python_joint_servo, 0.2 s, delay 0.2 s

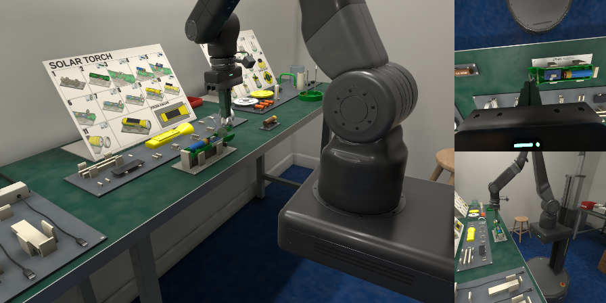R joints 11 31 101 0 47 -7, 453 -145 104, 0 0 -100, 6 100 0, 1. Torso joints 436. Base. Camera -31 561 370, 52 -75 -41, -84 -55 -5
arm.servo_j([0.196, 0.549, 1.768, -0.001, 0.822, -0.130])
arm.gripper.move(0.001)
torso.move(0.436)
base.move(0.000, 0.000, 0.000)

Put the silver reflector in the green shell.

arm.servo_j([0.193, 0.569, 1.775, -0.002, 0.796, -0.127])
arm.gripper.move(0.000)
